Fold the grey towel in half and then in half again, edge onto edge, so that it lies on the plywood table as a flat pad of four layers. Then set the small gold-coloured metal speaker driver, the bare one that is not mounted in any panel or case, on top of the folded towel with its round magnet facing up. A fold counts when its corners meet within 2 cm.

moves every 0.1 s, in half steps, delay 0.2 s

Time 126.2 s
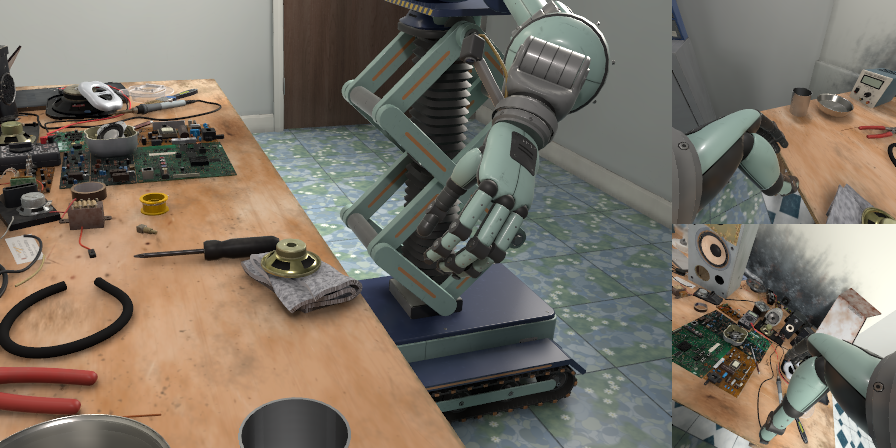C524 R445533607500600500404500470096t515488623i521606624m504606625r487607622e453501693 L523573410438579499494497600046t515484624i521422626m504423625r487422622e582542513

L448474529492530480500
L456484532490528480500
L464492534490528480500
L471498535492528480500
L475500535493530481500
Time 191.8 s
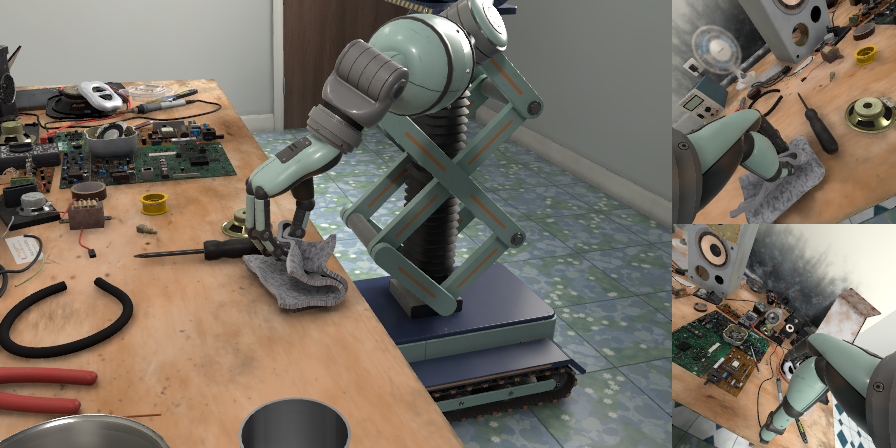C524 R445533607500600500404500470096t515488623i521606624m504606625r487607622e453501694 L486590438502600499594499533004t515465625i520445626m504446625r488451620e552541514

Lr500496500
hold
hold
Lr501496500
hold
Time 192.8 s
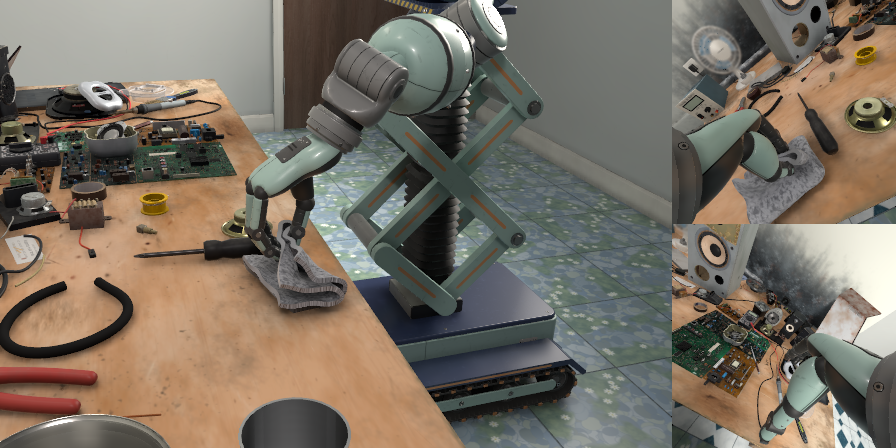C524 R445533607500600500404500470096t515488623i521606624m504606625r487607622e453501694 L486590438502600499594499533004t515465625i520445626m504446625r489443620e552541514

Lr500495501
Lr500495501
Lr500495501
Lr500495500
Lr499495500
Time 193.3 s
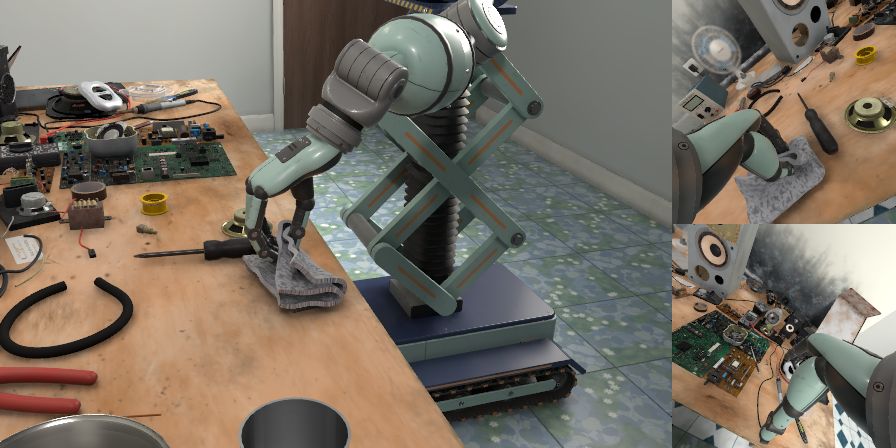C524 R445533607500600500404500470096t515488623i521606624m504606625r487607622e453501694 L486590438502600499594499533005t515465625i520445626m504446625r489436621e552541514

Lr499495500
Lr499495500
Lr500494500
Lr500494500
hold
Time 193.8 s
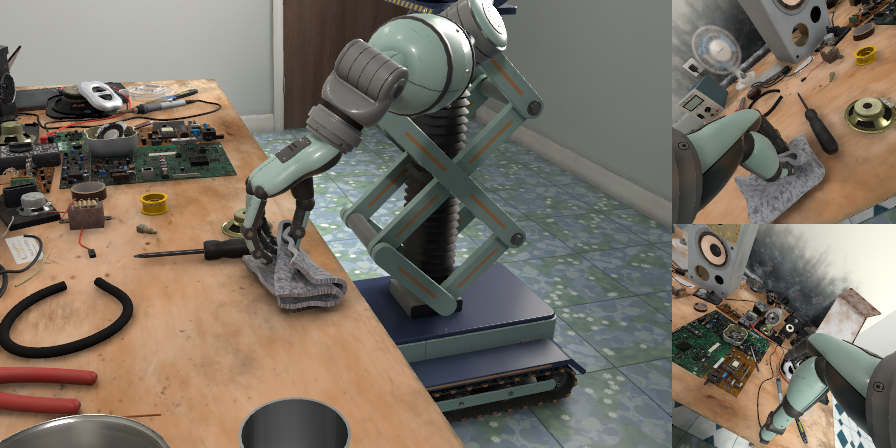C524 R445533607500600500404500470096t515488623i521606624m504606625r487607622e453501694 L486590438502600499594499533005t515465625i520445626m504446625r488427621e552541514

L506498508
L509498509
L511498508
L511498508
hold
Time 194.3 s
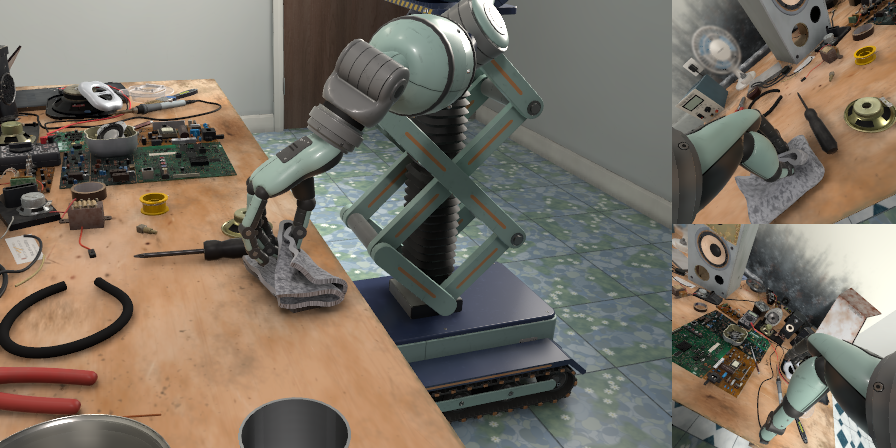C524 R445533607500600500404500470096t515488623i521606624m504606625r487607622e453501694 L486590438502600499594499533005t515465625i520445626m504446625r488422621e553541514

hold
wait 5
Li500497500m500496500r500493501
hold
Li499497500m500496500r500493500
Li499497500m501496500r500496499
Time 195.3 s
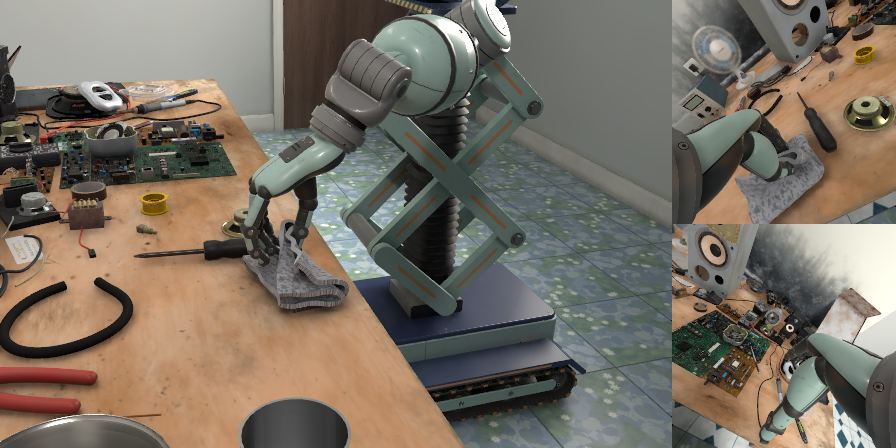C524 R445533607500600500404500470096t515488623i521606624m504606625r487607622e453501694 L487590438502600499594499533006t515462625i521441626m504442626r488418622e554542514

Li500497500m501496500
Li500497500m500496500
Li500497500m500496499
Li500497500m500496499
Li500497499m500496499
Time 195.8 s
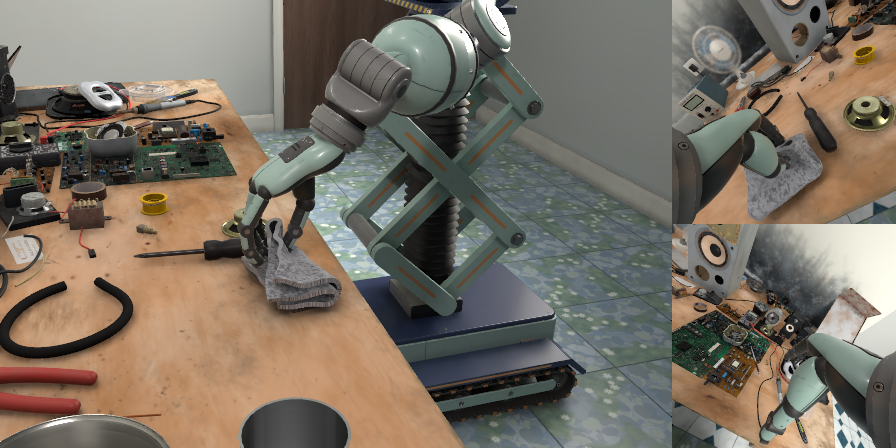C524 R445533607500600500404500470096t515488623i521606624m504606625r487607622e453501694 L487590438502600499594499533006t516453622i520431627m505433627r487413621e554542514

Li500497499m500496499
Li500497500m500496500
Li500496499m500495500
Li500497499m500495500
Li500497499m500495500
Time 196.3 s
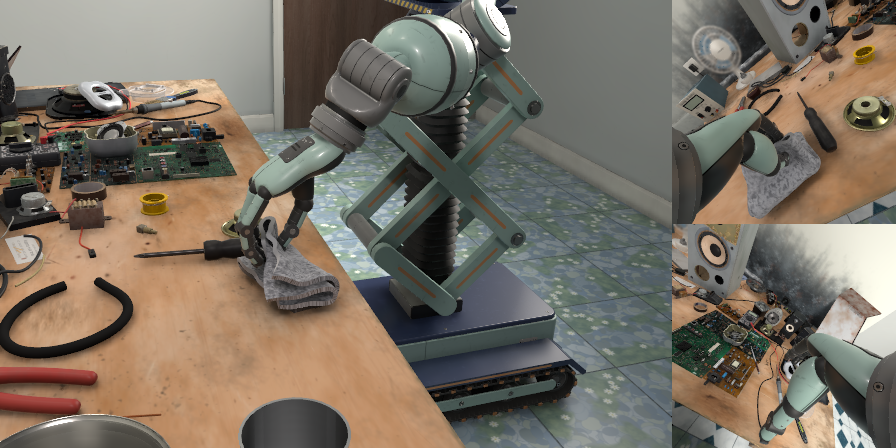C524 R445533607500600500404500470096t515488623i521606624m504606625r487607622e453501694 L487590438502600499594499533008t516447619i520424627m504425626r487413621e554542514

Li500494500m500495500
Li500494500m500495500
Li500494500m500495500
hold
hold
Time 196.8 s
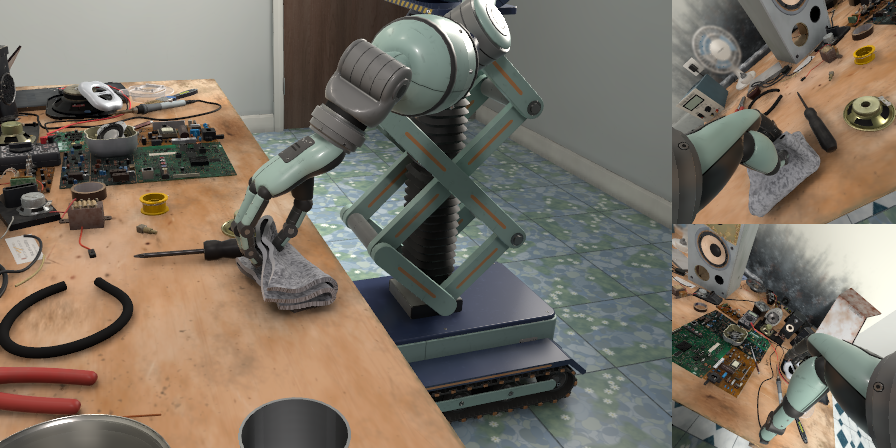C524 R445533607500600500404500470096t515488623i521606624m504606625r487607622e453501694 L487590438502600499594499533013t517445618i521416626m504417626r487413621e554542514

hold
hold
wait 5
Lt500501500i500496499m500497499r500496500
Li500500501m500492500r500492500
Lm500492500
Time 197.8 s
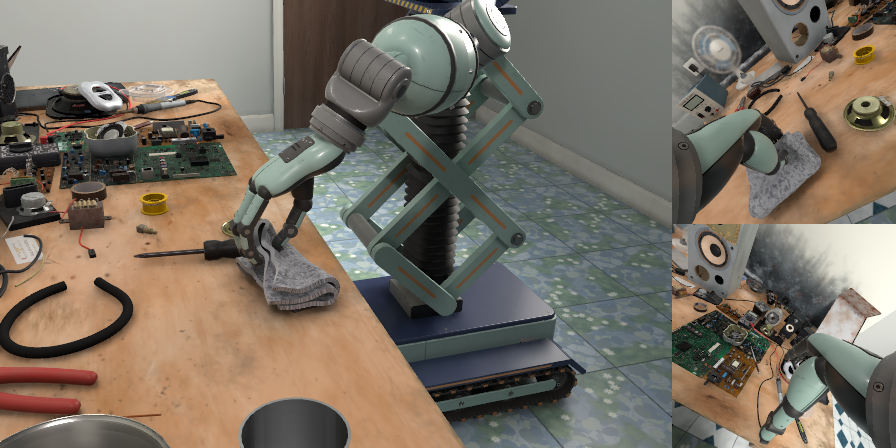C524 R445533607500600500404500470096t515488623i521606624m504606625r487607622e453501694 L487590438502600499594499533016t517444618i521413626m504414626r487413621e554542514

Li500502501m500492500r500494500
Li500498500m500492499r500495500
Lm500492499
Lr500497500
Li500498500m500497500r500497500
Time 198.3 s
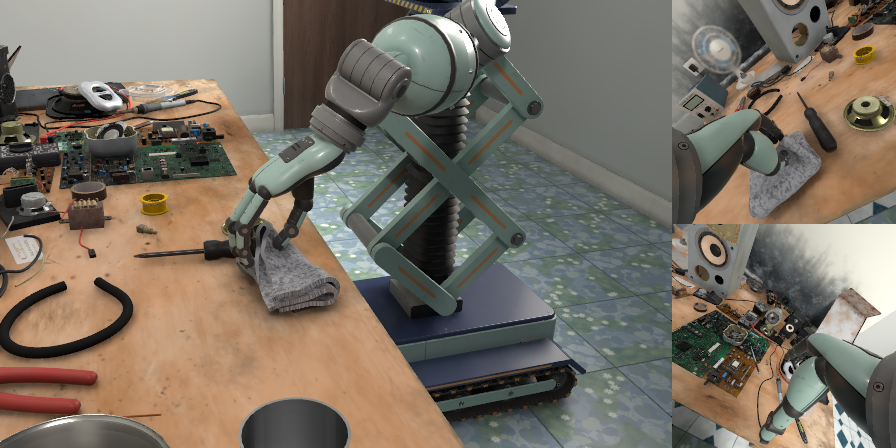C524 R445533607500600500404500470096t515488623i521606624m504606625r487607622e453501694 L487590438502600499594499533024t517445618i521411627m504401625r487402621e554542514

Lr500497500
Lr500497500
Li500499500
Lr500498500
L505496506i500499500
L505486506i500499500
L505472506t501499500i500499500
L505454504498498501500i500499500
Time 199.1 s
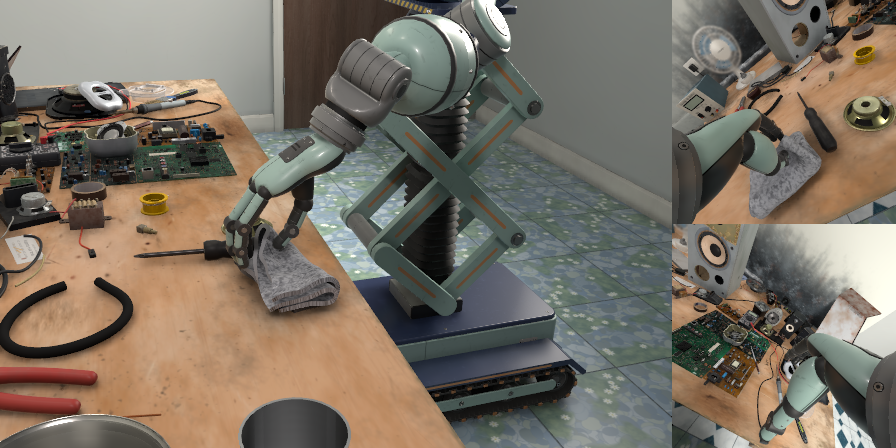C524 R445533607500600500404500470096t515488623i521606624m504606625r487607622e453501694 L487590438502600499594499533028t517445618i521408627m504397625r487396622e553541514

L498442501499494503500i500499500
L482438491496482505500i500499500
L469440484495472507500i500499500
L478462491496480505500i500499500
Li500498500
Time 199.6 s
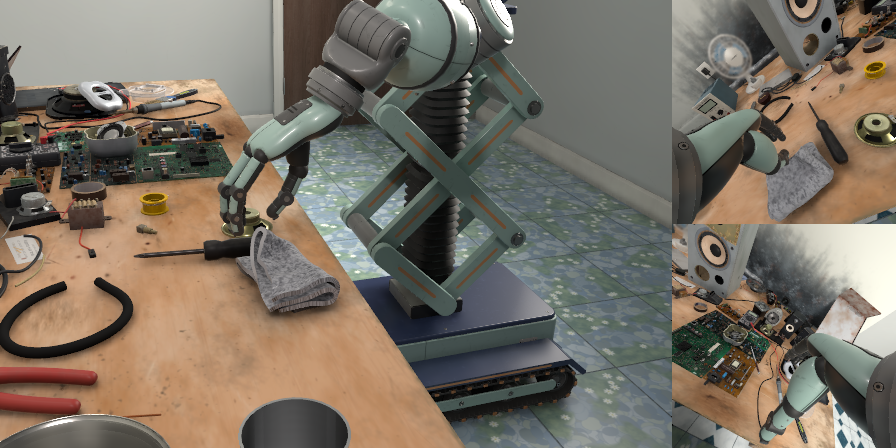C524 R445533607500600500404500470096t515488623i521606624m504606625r487607622e453501694 L485578436500600497592501539028t518445618i521406627m504397625r487396622e553538513

hold
L505498506t499507503i500496499m500502501r500501500
L495492503499494503500t497539507i500500499m500505501r500504500
L479486499496488505500i500505499m500508500r500508500
L461480495493482508500i500509500m500510500r500510500
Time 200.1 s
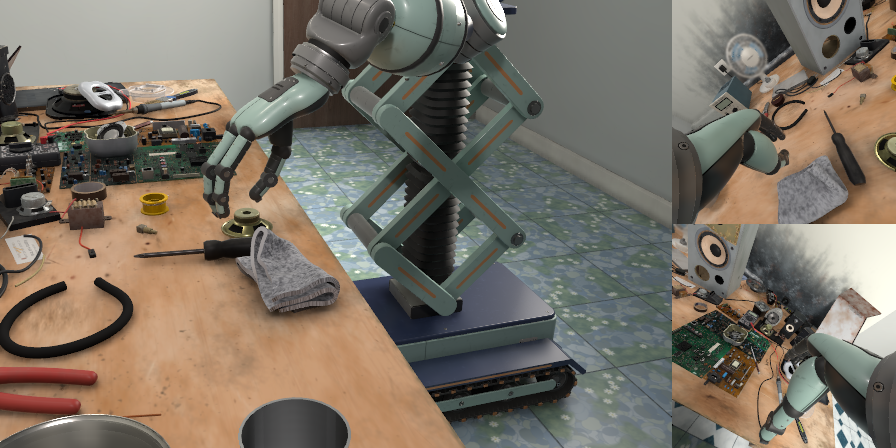C524 R445533607500600500404500470096t515488623i521606624m504606625r487607622e453501694 L481573434499600496588503547031t517446618i521403626m504397625r487396622e551536513

L450472490492476511500t500510500i500510500m500511500r500510500
L455476492491478509500i500510500m500511500r500510500
L472484499494484505500i500510500m500511500r500510500
L490494503497492504500i500504500m500510500r500511500
R503498501 Li500504500m500505500r500505500
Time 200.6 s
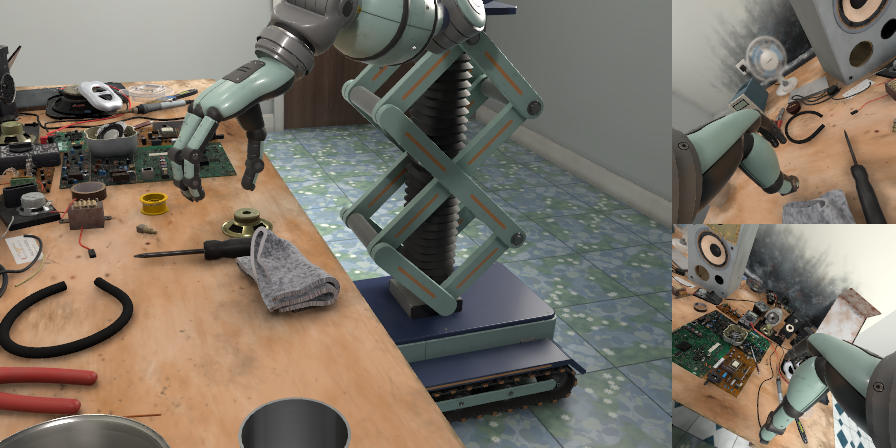C524 R445533607500600500404500470096t515488623i521606624m504606625r487607622e453501694 L470567431493599490579511561055t515483625i521415626m504412626r487411622e543533514

Li500502500m500500499r500505500
Lt500494499i500505499m500501499
Lt500501500i500501500m500501500r500502500
Lt500502500m500502501
Lt500503500i500499500
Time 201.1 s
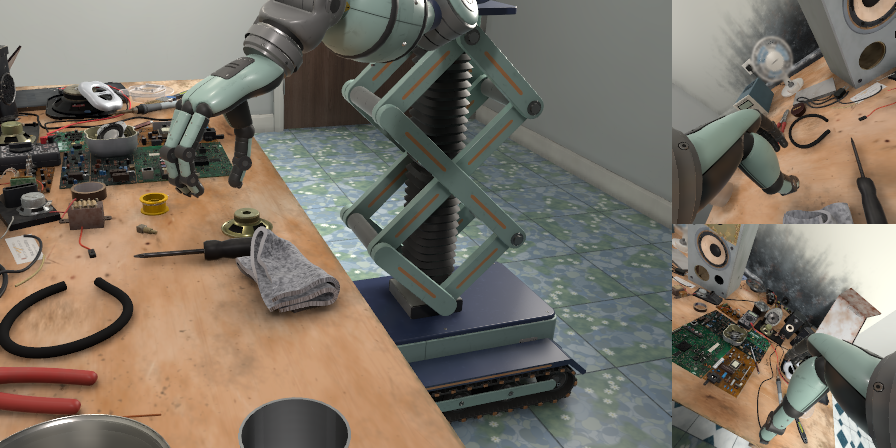C524 R445533607500600500404500470096t515488623i521606624m504606625r487607622e453501694 L468567430493599489576513563047t515483625i521422626m504420625r487421622e541532515

L508500520m500501500
L510504542502498499500
L512508559504498498500
L513510574505500497500
L514510587507500496500
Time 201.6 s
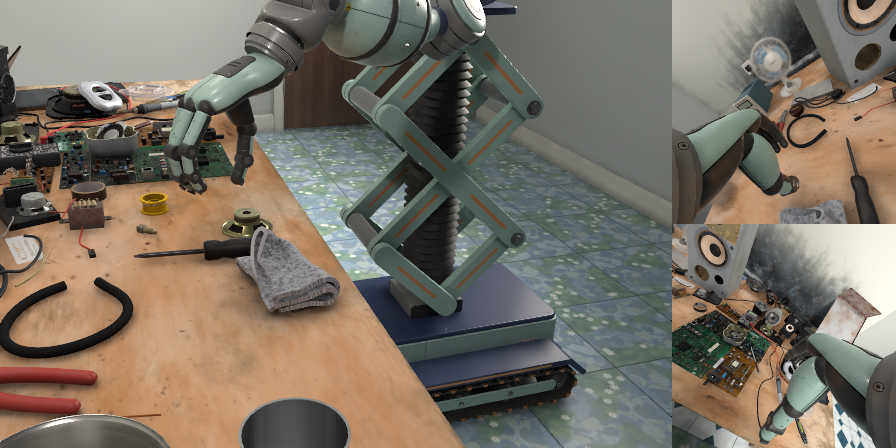C524 R445533607500600500404500470096t515488623i521606624m504606625r487607622e453501694 L468567432493599489577513563046t515484624i521423625m504422625r487422622e546537515

L515512598509500495500
L517512604510498497500
L517514606510498497500
L516514597511500495500
L512512568
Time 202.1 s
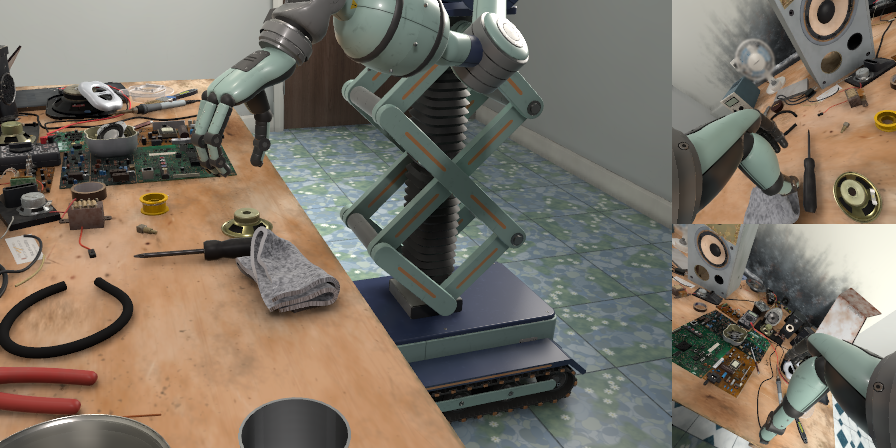C524 R445533607500600500404500470096t515488623i521606624m504606625r487607622e453501694 L471570455497600493577507564046t515484624i521423625m504423625r487422622e562549515

L508510537
L506506515
hold
L503498501502500499500
hold
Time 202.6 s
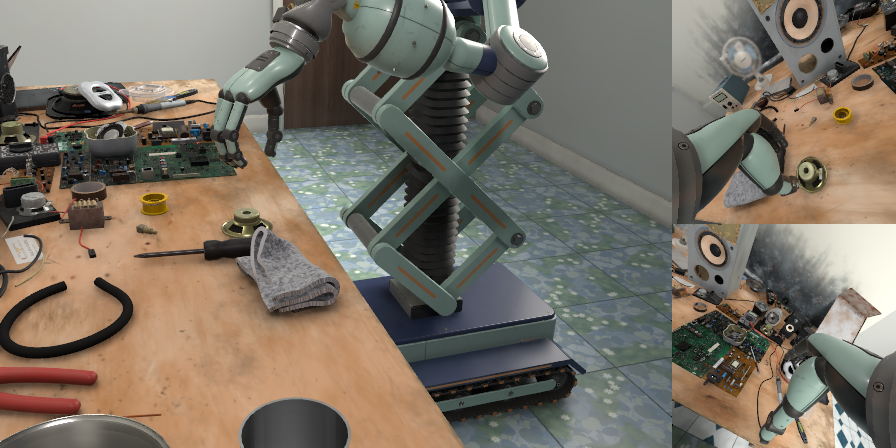C524 R445533607500600500404500470096t515488623i521606624m504606625r487607622e453501694 L473574474499600498577502564046t515484624i521423625m504423625r487422622e569552516

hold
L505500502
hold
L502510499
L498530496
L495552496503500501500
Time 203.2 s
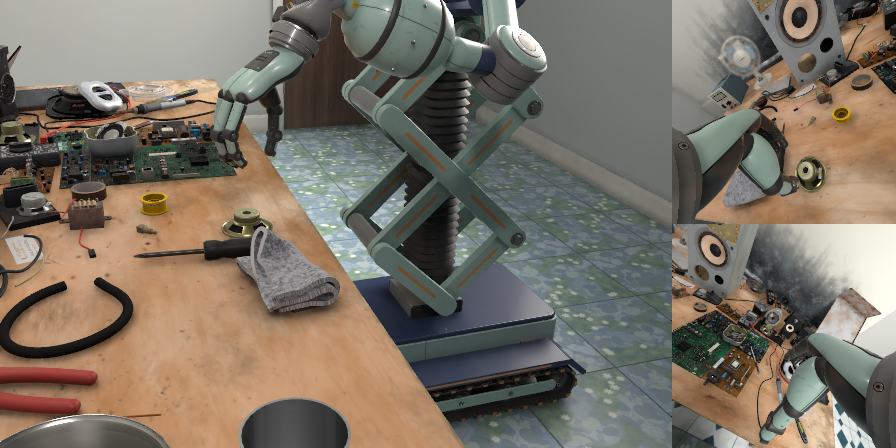C524 R445533607500600500404500470096t515488623i521606624m504606625r487607622e453501694 L473573474500600499577501564046t515484624i521423625m504423625r487422622e568552516

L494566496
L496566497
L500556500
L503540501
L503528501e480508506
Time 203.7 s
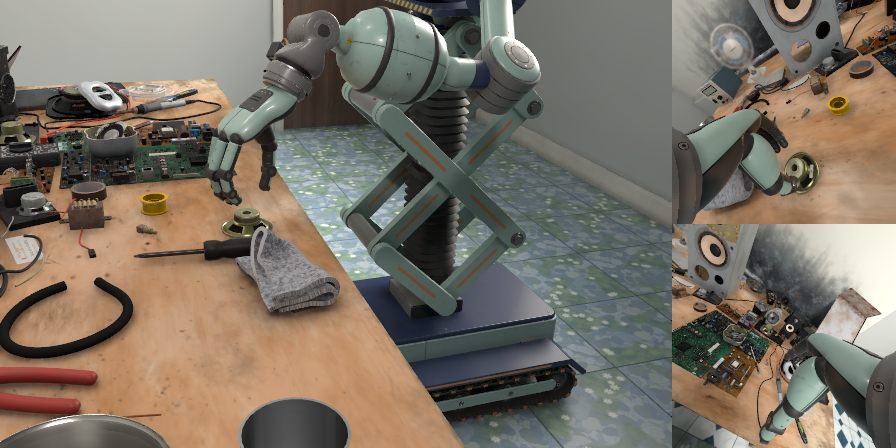C524 R445533607500600500404500470096t515488623i521606624m504606625r487607622e453501694 L471587473500600501577500564046t515484624i521423625m504423625r487422622e567557519

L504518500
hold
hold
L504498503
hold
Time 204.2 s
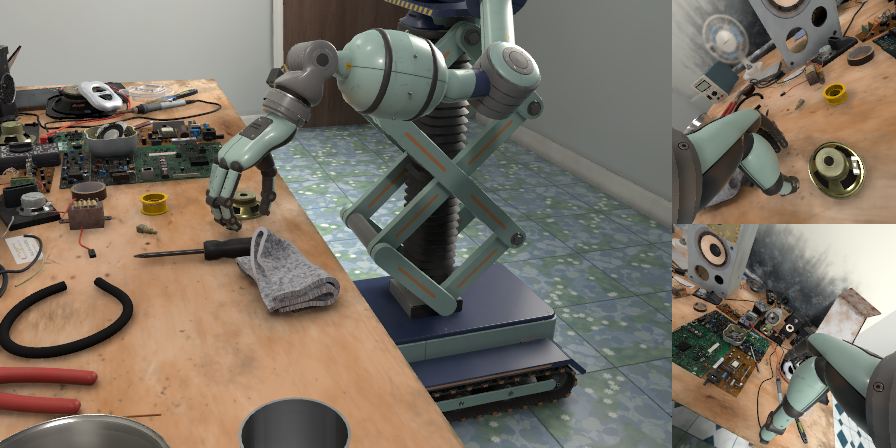C524 R445533607500600500404500470096t515488623i521606624m504606625r487607622e453501694 L471595472500600500577500564046t515484624i521423625m504423625r487422622e568559520

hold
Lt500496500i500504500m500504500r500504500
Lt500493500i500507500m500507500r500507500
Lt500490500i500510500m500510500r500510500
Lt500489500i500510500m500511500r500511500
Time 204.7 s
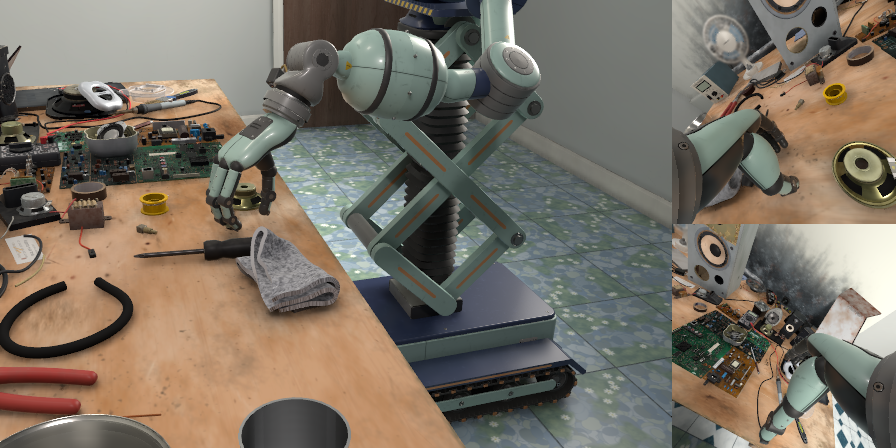C524 R445533607500600500404500470096t515488623i521606624m504606625r487607622e453501694 L471595473500600500577500564045t515483624i521423625m504423625r487423622e568559520

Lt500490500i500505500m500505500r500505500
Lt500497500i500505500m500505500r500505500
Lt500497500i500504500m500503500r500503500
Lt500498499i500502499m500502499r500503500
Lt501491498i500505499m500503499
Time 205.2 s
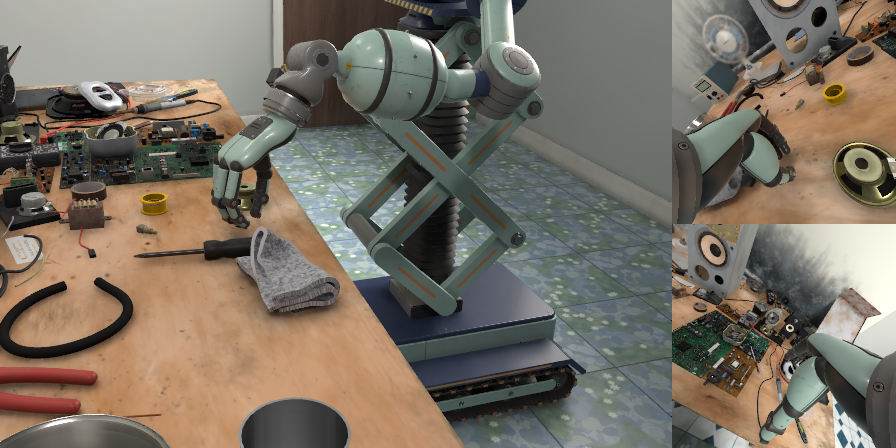C524 R445533607500600500404500470096t515488623i521606624m504606625r487607622e453501694 L471595473500600500577500564019t515469624i521435625m504436625r487435622e568559520

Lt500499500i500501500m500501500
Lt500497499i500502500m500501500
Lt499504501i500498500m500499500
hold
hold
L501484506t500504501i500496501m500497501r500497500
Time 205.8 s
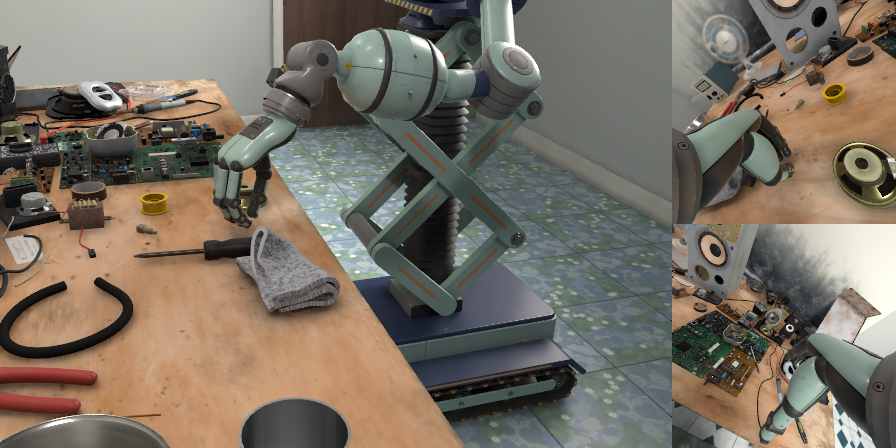C524 R445533607500600500404500470096t515488623i521606624m504606625r487607622e453501694 L471595473500600500577500564010t515465623i521440625m504439625r487438622e568559520

L499470516t500507501i500493501m500493501r500493500
L496458531t500510500i500491500m500491500r500490500
L495458547t500511500i500490500m500490500r500489500
L494470566t500511500i500490500m500490500r500490500
L493488578
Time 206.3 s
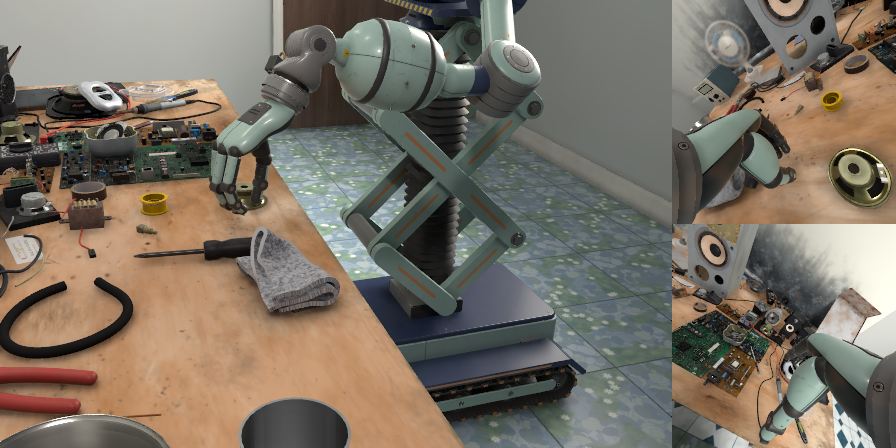C524 R445533607500600500404500470096t515488623i521606624m504606625r487607622e453501694 L470589476500600500577500564027t515474625i521432625m504432625r487431622e568558519

L493502573m500496500
L494506557
L497510538
L499510521
L502506508
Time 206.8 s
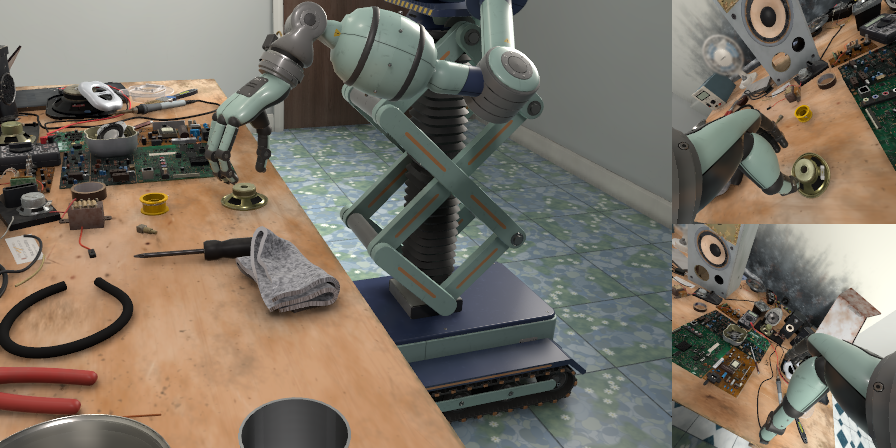C524 R445533607500600500404500470096t515488623i521606624m504606625r487607622e453501694 L468586493500600500577500564047t515485625i521422625m504422625r487422622e568561521

hold
L503498501
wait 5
L504498500
hold
hold
hold
L504506500
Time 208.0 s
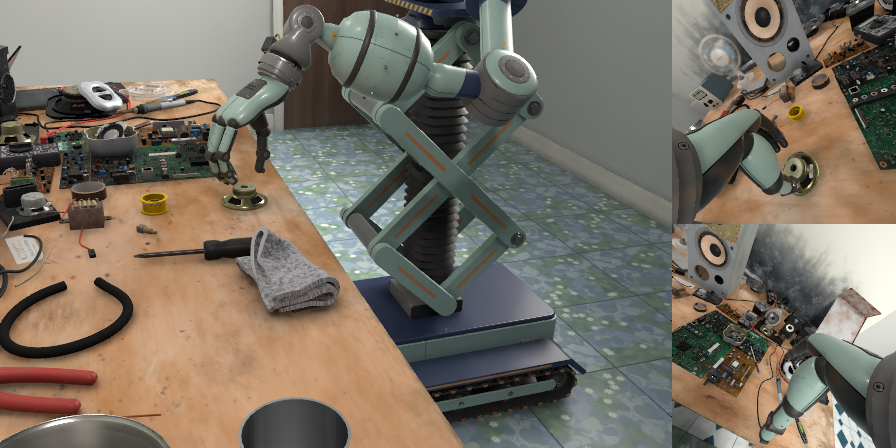C524 R445533607500600500404500470096t515488623i521606624m504606625r487607622e453501694 L467588497500600500577500564048t515485625i521422625m504422626r487422622e568562522

L504514500
L505520502
L505524502
L505522502
L505516502
L504508503
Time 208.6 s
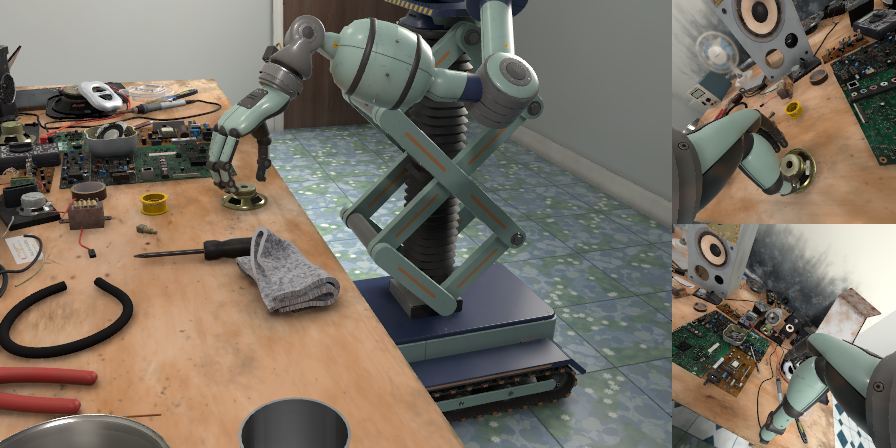C524 R445533607500600500404500470096t515488623i521606624m504606625r487607622e453501694 L467592497500600500577500564048t515485625i521422625m504422626r487422622e569564523

hold
hold
hold
Lt500495500i500504500m500504500r500504500
Lt500491500i500507500m500507500r500507500
Lt500489500i500510500m500510500r500510500
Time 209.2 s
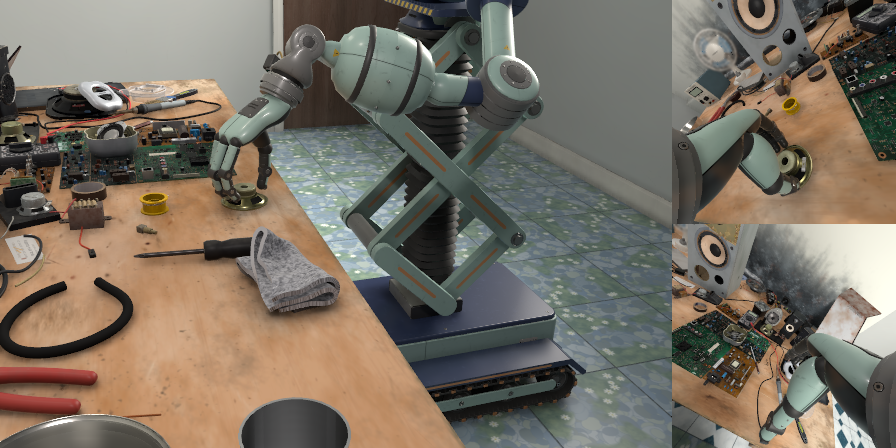C524 R445533607500600500404500470096t515488623i521606624m504606625r487607622e453501694 L467594497500600500577500564048t515485625i521422625m504422626r487422622e569565524

Lt500489500i500510500m500511500r500511500
Lt500498500i500502500m500505500r500505500
Lt501493498i500503499m500499499r500502500
L504500500499500498500t501485495i500507498m500501498
Lt502480494i500510497m500503498
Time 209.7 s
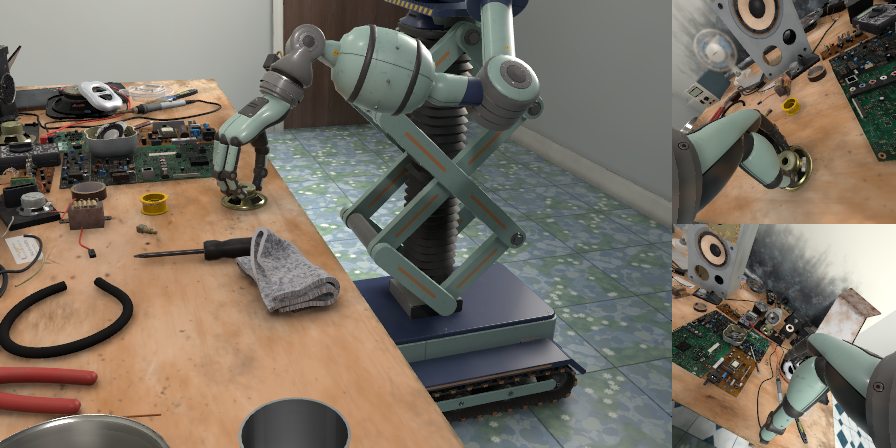C524 R445533607500600500404500470096t515488623i521606624m504606625r487607622e453501694 L467594497500600500577500564030t515476625i521431626m504432626r487434622e569564524

Lm500505498
Lt502481495i499513497m500507498r500503500
hold
hold
hold
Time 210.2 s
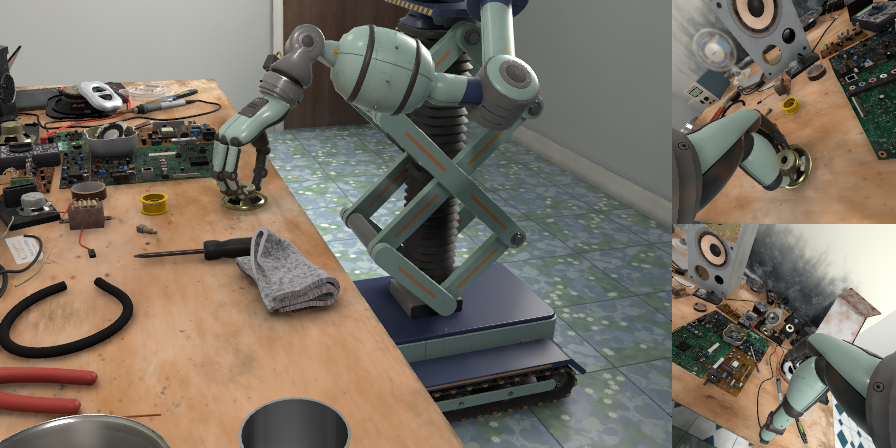C524 R445533607500600500404500470096t515488623i521606624m504606625r487607622e453501694 L468594497501600500577500564028t515474624i521431625m504431625r487436622e569564524

L504484498
L503466496
L504448494501498502500
L505436493
L509432482
L515438468
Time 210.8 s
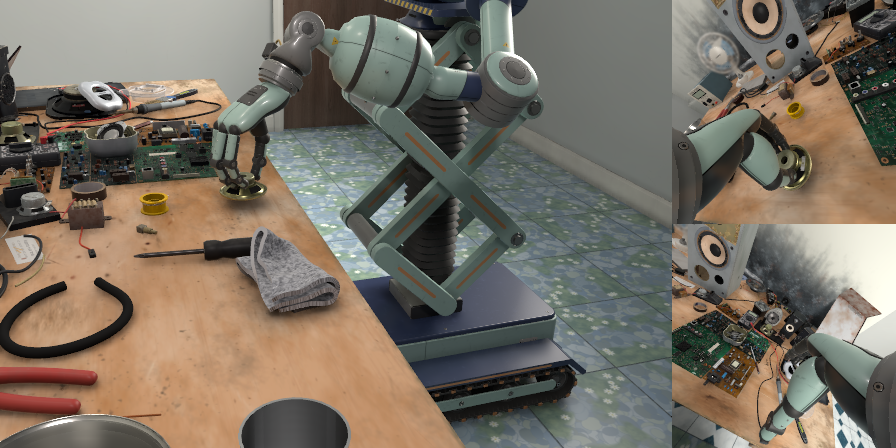C524 R445533607500600500404500470096t515488623i521606624m504606625r487607622e453501694 L467590496500600500577500564028t515474624i521431626m504431625r487437622e568562522

L523458443500498500500
L529478422500494500500
L535490410501494502500
L536494409501496502500
L538496408500494500500
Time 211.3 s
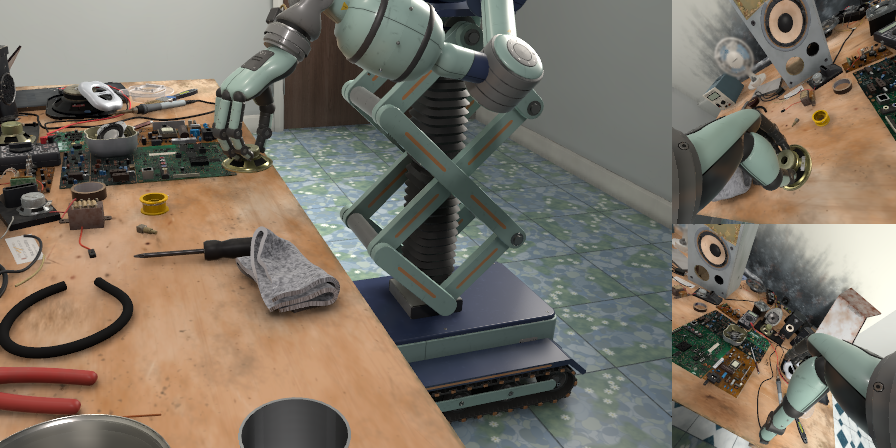C524 R445533607500600500404500470096t515488623i521606624m504606625r487607622e453501694 L471575484500600500575500566028t515474624i521431626m504431625r487437622e568555518

L536496409498494501500
L536496409498494501500
L537496411
L537496414500496500500
L534498417500494500500
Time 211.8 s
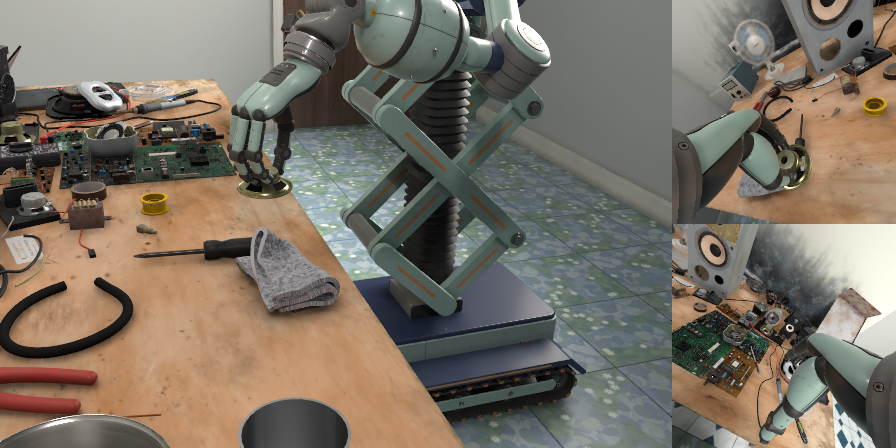C524 R445533607500600500404500470096t515488623i521606624m504606625r487607622e453501694 L479575460500600501572500569028t515474624i521431626m504431625r487437622e568549515

L529502429
L525508444497498499500
L520512460
L516516474
L510516488
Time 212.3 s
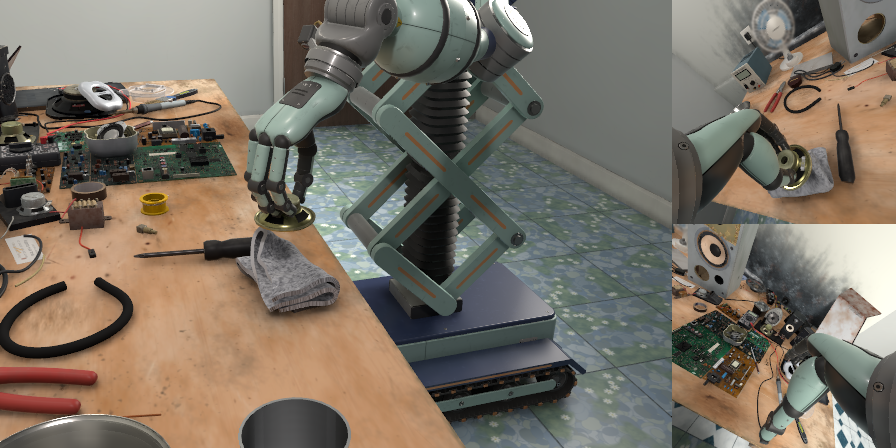C524 R445533607500600500404500470096t515488623i521606624m504606625r487607622e453501694 L487575437500600501570499572028t515474624i521431626m504431625r487437622e561542513

L506512499
L505506504
hold
hold
L505498504
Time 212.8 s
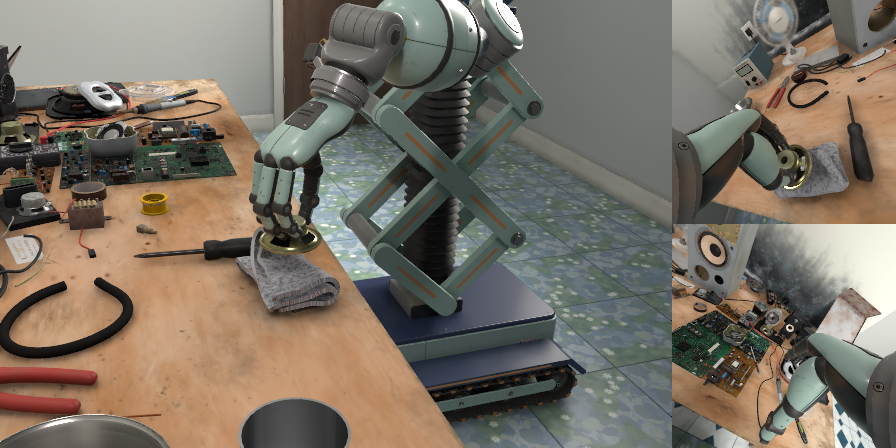C524 R445533607500600500404500470096t515488623i521606624m504606625r487607622e453501694 L489579431500600500570500572028t515474624i521431626m504431625r487437622e558541513

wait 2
L502498508
L498498510
L497500511
L495502512
L495506512
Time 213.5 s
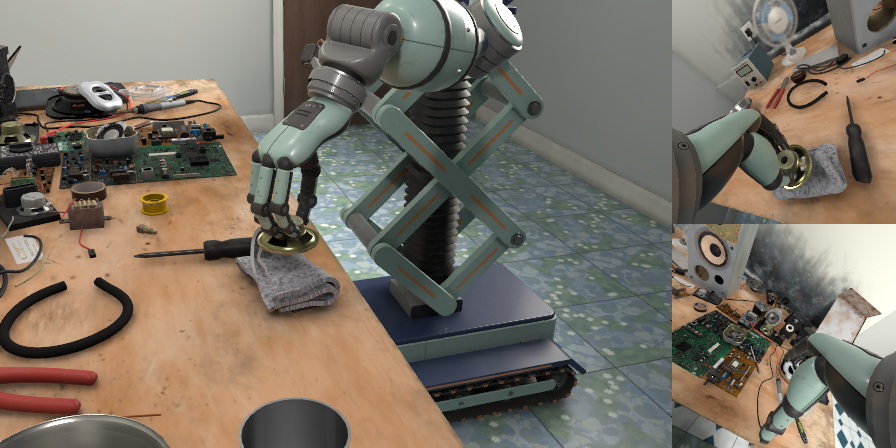C524 R445533607500600500404500470096t515488623i521606624m504606625r487607622e453501694 L488579432500600500569500572028t515474624i521431626m504431625r487437622e557542513

L498508510
L500510509
L500510509
L500510509
L502508508
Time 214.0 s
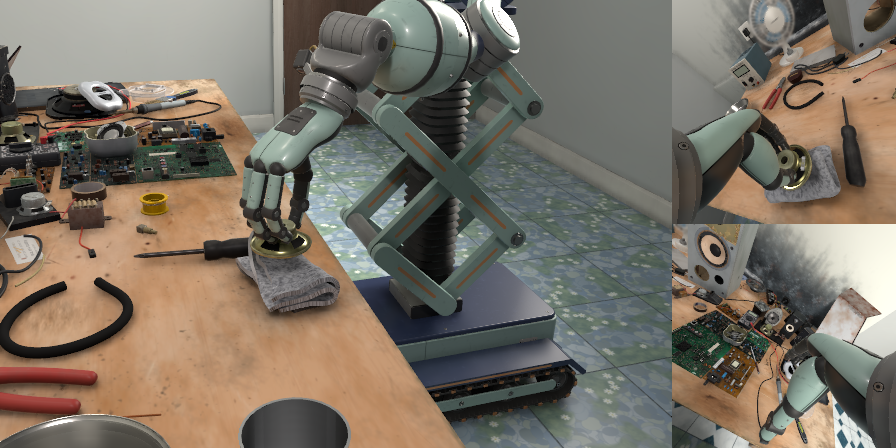C524 R445533607500600500404500470096t515488623i521606624m504606625r487607622e453501694 L486582434500600500569500572028t515474624i521431626m504431625r487437622e557543514

L502508508
L501506506t501482495i499514496
hold
hold
hold
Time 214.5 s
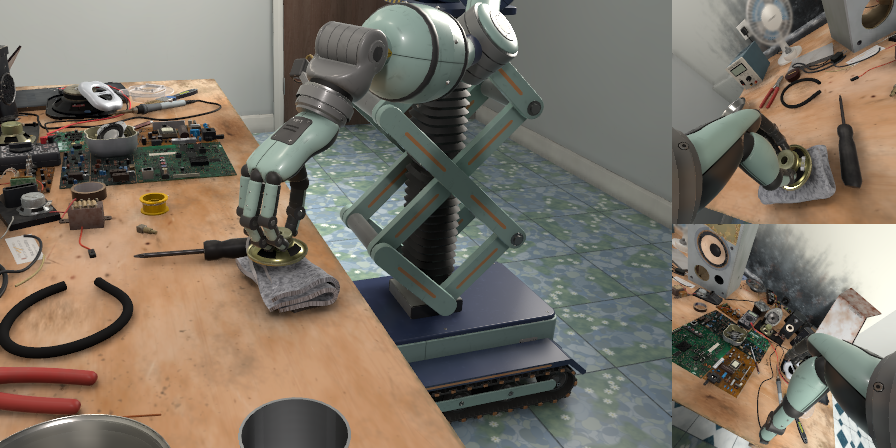C524 R445533607500600500404500470096t515488623i521606624m504606625r487607622e453501694 L485584434500600500569500572028t515474624i521431626m504431625r487437622e556544514

hold
hold
L505498506
hold
L505496504
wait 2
L505500506
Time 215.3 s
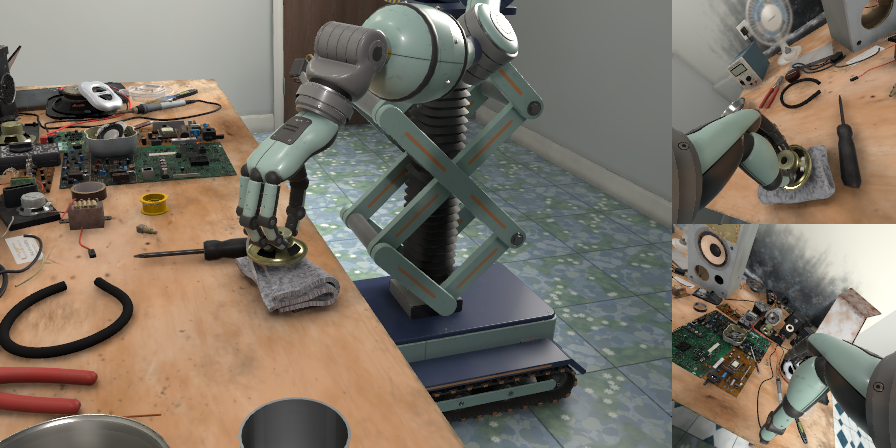C524 R445533607500600500404500470096t515488623i521606624m504606625r487607622e453501694 L484584435500600500569500572028t514474624i521431626m504431625r487437622e556544514

L505502506
L505504504
L505506504
L505508506
L505510506
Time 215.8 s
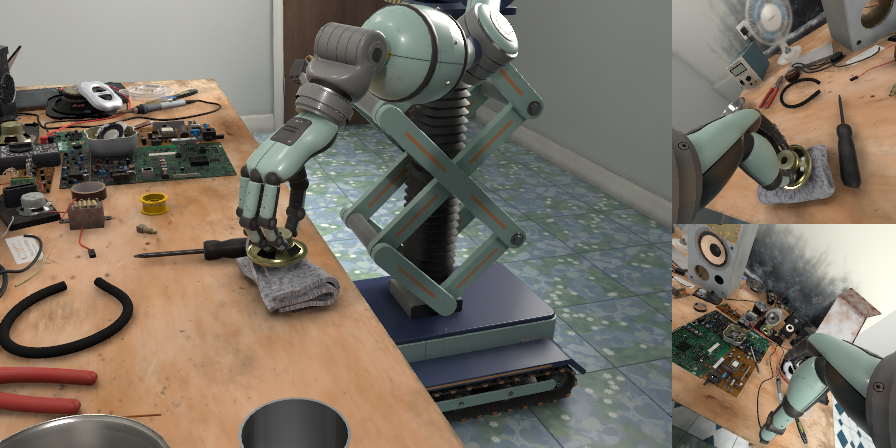C524 R445533607500600500404500470096t515488623i521606624m504606625r487607622e453501694 L484585435500600500569500572028t514474624i521431626m504431625r487437622e556545514

L505510506
L505510506
L505508506
L505508506
L505506506500502500500
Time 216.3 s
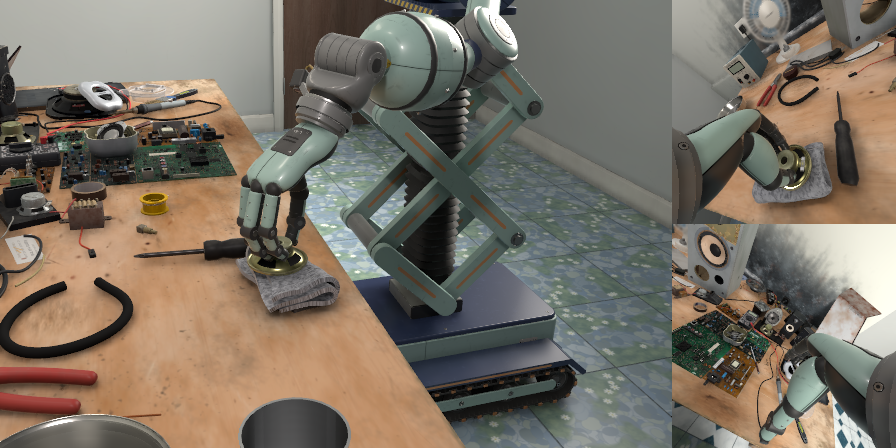C524 R445533607500600500404500470096t515488623i521606624m504606625r487607622e453501694 L484587435500600500569500572028t514474624i521431626m504431625r487437622e557546515

L505496504500500500500
hold
hold
hold
hold
